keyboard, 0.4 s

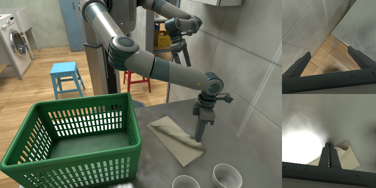R 255 570 491, -1 99 -11, -12 -11 -99, 3. L 267 437 893, 36 91 -21, -50 0 -86, 128. Camera 589, 0 57 82, 100 0 0

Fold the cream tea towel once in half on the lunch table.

R> a12 r59 s20 i3 e13 l1 L> s1
